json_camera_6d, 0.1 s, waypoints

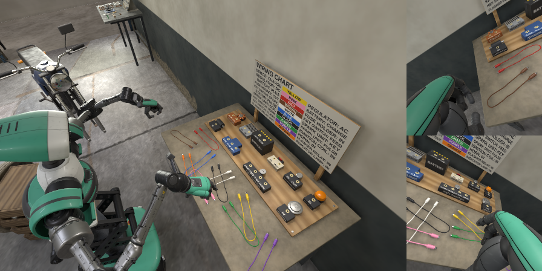R -6 228 843, 7 63 77, 97 -21 9, 72, tips 15 -12 123, 15 106 124, 6 43 74, -10 40 66, -22 39 59. L -279 -112 1233, 13 72 68, -76 51 -40, 7, tips 17 -31 106, 18 -63 107, 6 -43 75, -10 -40 66, -21 -39 60. Base. Camera 984, -8 -69 -72
{"right": {"position": [-0.006, 0.228, 0.843], "rotation": [-0.215, -0.749, 0.626, 0.974, -0.209, 0.085], "gripper": 0.072, "thumb": [0.015, -0.012, 0.123], "index": [0.015, 0.106, 0.124], "middle": [0.006, 0.043, 0.074], "ring": [-0.010, 0.040, 0.066], "little": [-0.022, 0.039, 0.059]}, "left": {"position": [-0.279, -0.112, 1.233], "rotation": [0.634, 0.464, -0.618, -0.762, 0.511, -0.399], "gripper": 0.007, "thumb": [0.017, -0.031, 0.106], "index": [0.018, -0.063, 0.107], "middle": [0.006, -0.043, 0.075], "ring": [-0.010, -0.040, 0.066], "little": [-0.021, -0.039, 0.060]}, "base": [0.000, 0.000, 0.000]}

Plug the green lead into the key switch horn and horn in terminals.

{"right": {"position": [-0.006, 0.229, 0.843], "rotation": [-0.215, -0.757, 0.617, 0.975, -0.201, 0.093], "gripper": 0.071, "thumb": [0.015, -0.012, 0.123], "index": [0.016, 0.106, 0.124], "middle": [0.006, 0.043, 0.074], "ring": [-0.010, 0.040, 0.066], "little": [-0.022, 0.039, 0.059]}, "left": {"position": [-0.247, 0.000, 1.184], "rotation": [0.578, 0.526, -0.624, -0.809, 0.472, -0.351], "gripper": 0.008, "thumb": [0.017, -0.031, 0.106], "index": [0.018, -0.063, 0.107], "middle": [0.006, -0.044, 0.074], "ring": [-0.010, -0.040, 0.067], "little": [-0.021, -0.039, 0.060]}, "base": [0.000, 0.000, 0.000]}
